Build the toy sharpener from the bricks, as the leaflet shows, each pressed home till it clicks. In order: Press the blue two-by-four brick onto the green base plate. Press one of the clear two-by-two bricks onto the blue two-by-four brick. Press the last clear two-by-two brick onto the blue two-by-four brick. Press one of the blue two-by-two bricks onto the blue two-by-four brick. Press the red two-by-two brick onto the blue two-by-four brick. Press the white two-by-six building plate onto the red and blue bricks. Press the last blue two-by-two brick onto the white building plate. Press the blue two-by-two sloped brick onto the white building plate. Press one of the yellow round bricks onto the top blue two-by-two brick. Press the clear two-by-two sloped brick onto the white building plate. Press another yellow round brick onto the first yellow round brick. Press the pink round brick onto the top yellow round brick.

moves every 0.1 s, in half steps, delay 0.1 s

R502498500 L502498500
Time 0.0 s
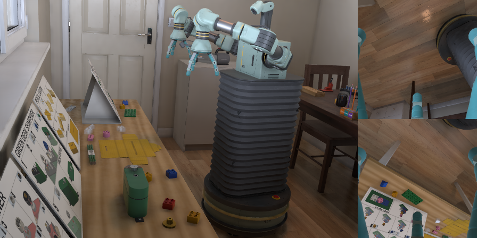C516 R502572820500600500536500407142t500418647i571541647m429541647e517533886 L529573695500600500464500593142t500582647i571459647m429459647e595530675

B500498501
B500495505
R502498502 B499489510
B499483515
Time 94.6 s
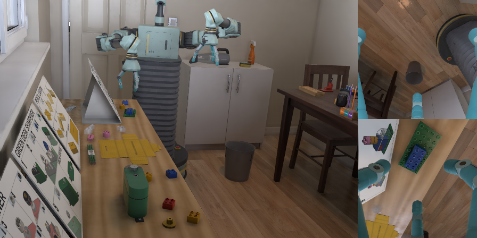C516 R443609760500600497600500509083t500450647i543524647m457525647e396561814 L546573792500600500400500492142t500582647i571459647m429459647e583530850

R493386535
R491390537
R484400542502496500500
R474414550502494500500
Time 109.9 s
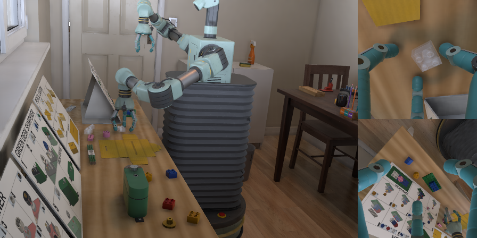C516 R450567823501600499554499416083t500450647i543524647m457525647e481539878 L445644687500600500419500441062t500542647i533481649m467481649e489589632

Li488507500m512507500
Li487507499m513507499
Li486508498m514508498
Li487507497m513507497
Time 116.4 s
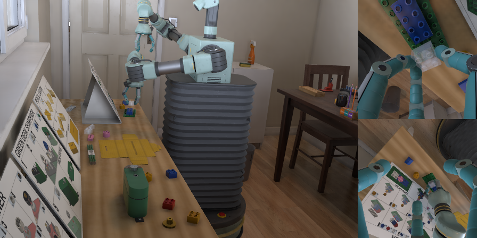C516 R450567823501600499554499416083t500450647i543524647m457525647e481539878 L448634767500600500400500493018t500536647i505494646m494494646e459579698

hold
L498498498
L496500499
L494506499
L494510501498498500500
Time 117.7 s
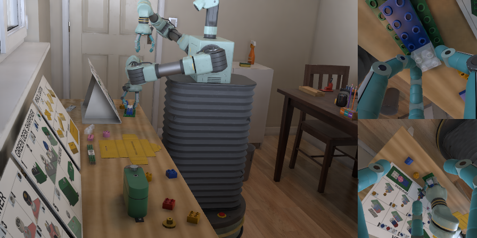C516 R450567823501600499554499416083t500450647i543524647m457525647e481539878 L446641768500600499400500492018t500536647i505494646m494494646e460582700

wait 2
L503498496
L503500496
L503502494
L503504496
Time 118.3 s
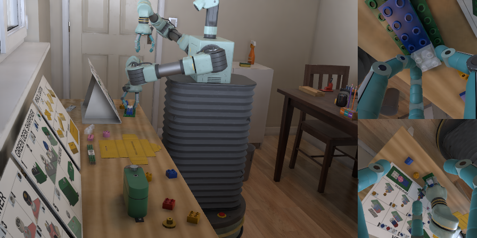C516 R450567823501600499554499416083t500450647i543524647m457525647e481539878 L446641768500600499400500492018t500536647i505494646m494494646e460583699

hold
hold
Li486511490
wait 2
L502502498t500478492i479515483m522515483
L502504498t500475491i477516481m524516480
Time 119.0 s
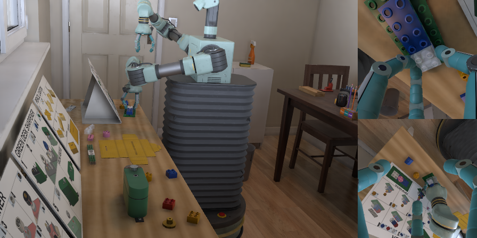C516 R450567823501600499554499416083t500450647i543524647m457525647e481539878 L446642768500600499400500492018t500536647i505494646m494494646e460583699

L502508498i477516480
L502510498
L502512498
L502514498
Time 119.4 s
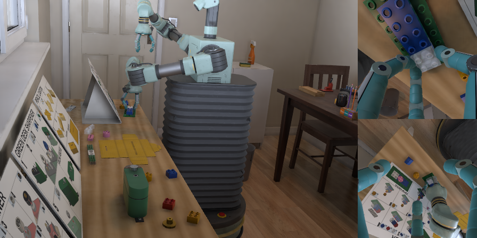C516 R451567823501600499554499416083t500450647i543524647m457525647e481539878 L446642768500600499400500492018t500535647i505494646m495494646e460583699

L502514498
L502514498
L502514498500500498500e502504500
hold
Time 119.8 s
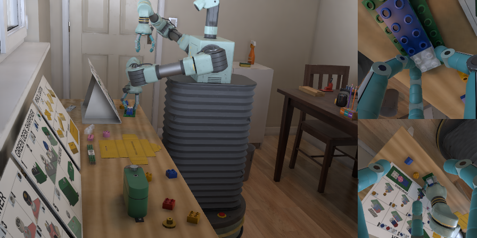C516 R451567822501600499554499416083t500450647i543524647m457525647e481539878 L446643768499600499400499492018t500534646i505494646m495494646e460584699

hold
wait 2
L504510499
L504506499
L502502498
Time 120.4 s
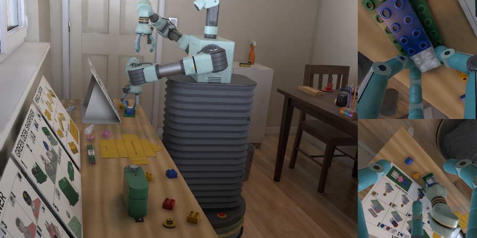C516 R451567823501600499554499416083t500450647i543524647m457525647e481539878 L446643768499600500400499492018t500534646i505494646m495494646e460583699

L502498498
L502496498
hold
L502496498
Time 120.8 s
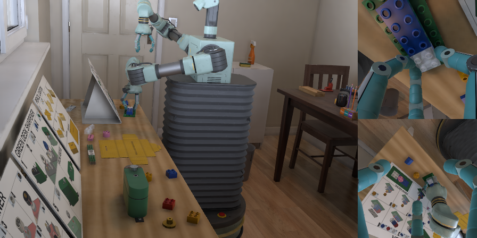C516 R450567823501600499554499416083t500450647i543524647m457525647e481539878 L446643768500600499400500492018t500534646i505494646m495494646e460583699

hold
hold
L502498498
L502500498
hold
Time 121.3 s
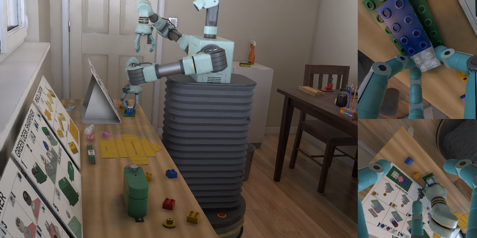C516 R450567823501600499554499416083t500450647i543524647m457525647e481539878 L446643768500600499400500492018t500534646i505494646m495494646e460583699

hold
Lt500513500i504501501m497502501
Lt500515500
Lt500515500i503501501
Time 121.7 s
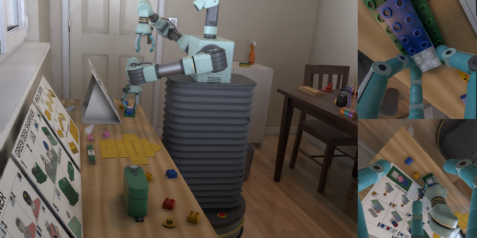C516 R451567823501600499554499416083t500450647i543524647m457525647e481539878 L446643768500600499400500492021t500540646i507495646m494495646e460583699

Lt500507500m497499501
Lt500497500m496499501
Lt500493500i502500501m494499501
Lt500493500i503500501m493499501
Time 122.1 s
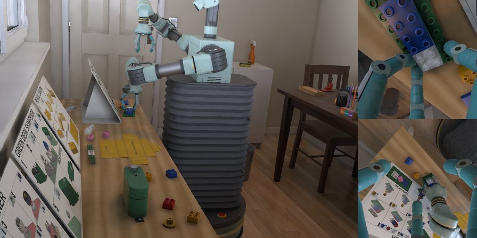C516 R450567823501600499554499416083t500450647i543524647m457525647e481539878 L446643768500600499400500492028t500547646i507495646m492495646e460583699

Li504500501m493499502
Li505500501m495500502
Li505501502m498500502
Lm501502501
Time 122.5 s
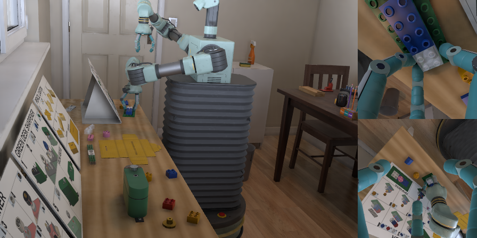C516 R451567823501600499554499416083t500450647i543524647m457525647e481539878 L446643768500600500400500492027t500542646i510495647m489495647e460583699

Lm504502501
Li502501501m505502500
Li500500501m505502499
Li497499500
L503500496i495499499m502500498
L502496498i495498498m498499499
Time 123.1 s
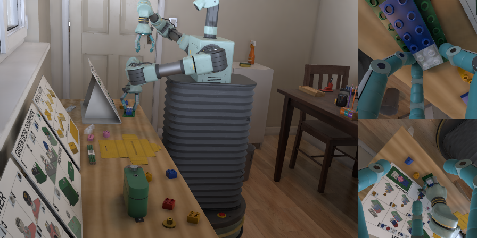C516 R451567823501600499554499416083t500450647i543524647m457525647e481539878 L446642768501600500400501492024t500542646i510496647m494496647e460583699

L504490499i495498497m494497500
L504484499i498499498m496499500
L507482497i501500500m499500500
L505476497i503501502m502501500
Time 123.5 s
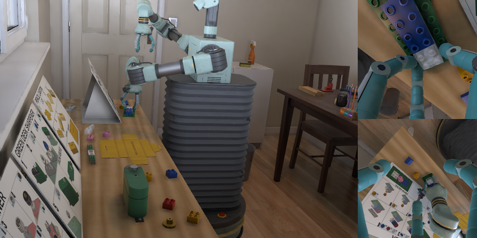C516 R450567823501600499554499416083t500450647i543524647m457525647e481539878 L446642768500600499400500492026t500542646i505494645m489494647e459582699

L505466497
L504452491i502501501
L507440477
L512442451t500501500
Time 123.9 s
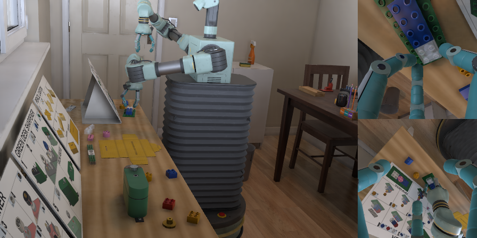C516 R450567823501600499554499416083t500450647i543524647m457525647e481539878 L447637767500600499400500492025t500542646i508495647m491495647e459579698

L513456423
L518470400500502500500
L520478388
L523482382
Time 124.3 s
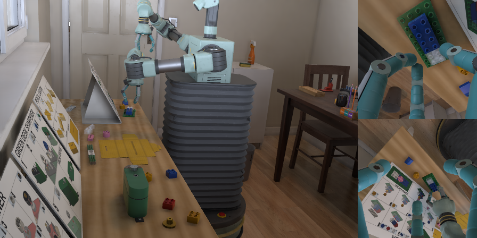C516 R450567823501600499554499416083t500450647i543524647m457525647e481539878 L448629757500600500400500492026t500543646i509495647m491495647e458574687

L523482382e524496387
L521482384500502500500
L523484384
L524484387
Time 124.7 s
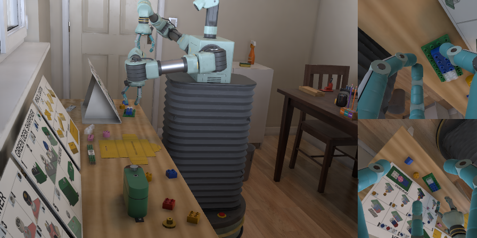C516 R450567823501600499554499416083t500450647i543524647m457525647e481539878 L452626737500600500400500493026t500543646i509495647m491495647e462573668

L524482387
L522482388
L518486387498502500500
L503492391
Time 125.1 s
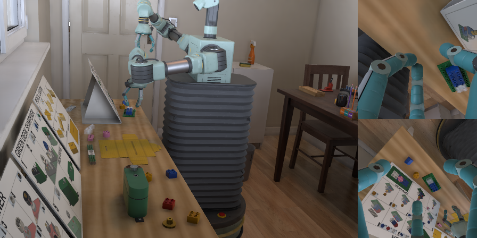C516 R450567823501600499554499416083t500450647i543524647m457525647e481539878 L456624718500600500400500494026t500543646i509495647m491495647e470570649

L482496393500504500500
L456498400500504500500
L439500407500506500500
L429502413500506500500
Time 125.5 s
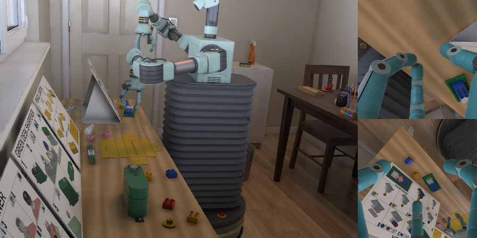C516 R451567823501600499554499416083t500450647i543524647m457525647e481539878 L454623700500600500400500496026t500543646i509495647m491495647e480567635

L427502412500506500500
L426504412500506500500
L424506410
L421514415500506502500
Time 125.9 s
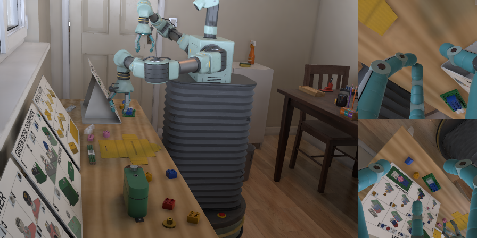C516 R450567823501600499554499416083t500450647i543524647m457525647e481539878 L441624686500600500400500499026t500543646i509495647m491495647e484564630

L419522425500506502500
L415532443498508502500
L412542458498508502500
L420544472500508502500
